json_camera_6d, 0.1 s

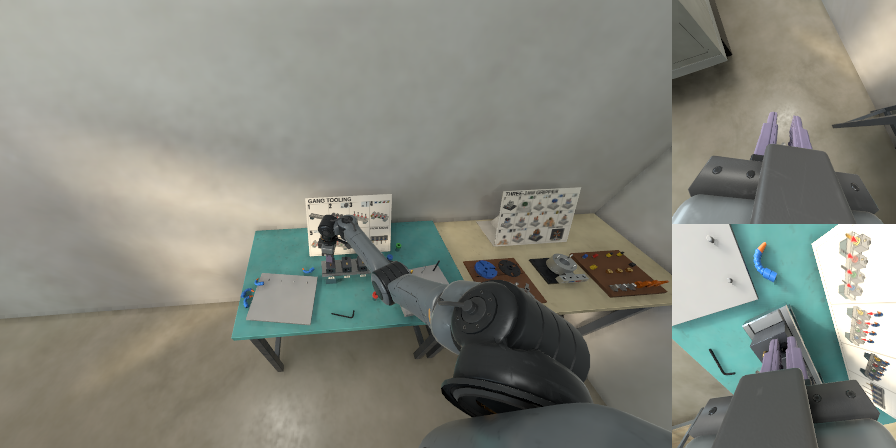R -26 151 1004, 1 69 72, 17 -71 68, 12. L -461 626 382, -59 43 68, 39 -58 72, 20. Base. Head -65 46. Camera 1812, 0 -69 -72
{"right": {"position": [-0.026, 0.151, 1.004], "rotation": [-0.985, -0.121, 0.125, 0.174, -0.714, 0.678], "gripper": 0.012}, "left": {"position": [-0.461, 0.626, 0.382], "rotation": [-0.703, -0.689, -0.175, 0.390, -0.580, 0.715], "gripper": 0.020}, "base": [0.000, 0.000, 0.000], "head": [-1.132, 0.808]}

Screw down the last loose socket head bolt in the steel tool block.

{"right": {"position": [-0.027, 0.150, 1.003], "rotation": [-0.796, -0.439, 0.416, 0.605, -0.579, 0.547], "gripper": 0.000}, "left": {"position": [-0.462, 0.625, 0.381], "rotation": [-0.703, -0.689, -0.176, 0.390, -0.580, 0.715], "gripper": 0.020}, "base": [0.000, 0.000, 0.000], "head": [-1.132, 0.808]}
